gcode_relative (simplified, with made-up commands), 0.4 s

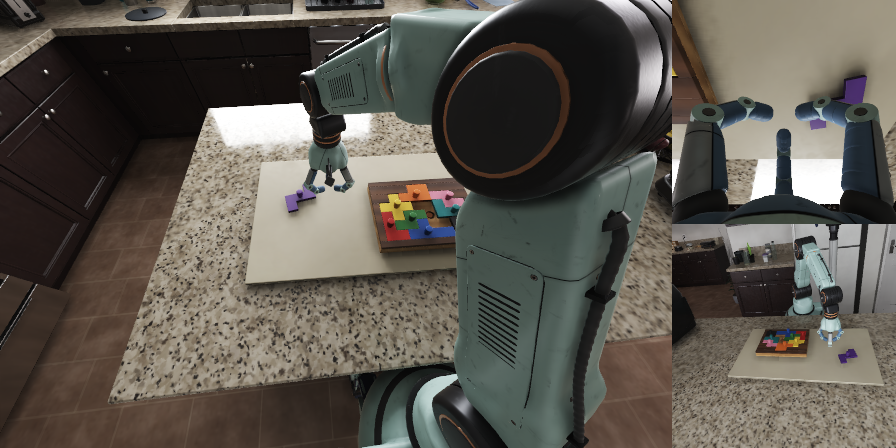R 465 172 84, 0 -1 -100, 54 84 -1, 28, tips 0 -22 133, 20 11 133, -19 11 133. Base. Camera 44 202 554, 54 -6 -84, -11 -99 0

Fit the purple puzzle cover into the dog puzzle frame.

G91 G1 X24.3 Y74.3 Z-15.5 A0.0 B0.1 C0.2 S28.2
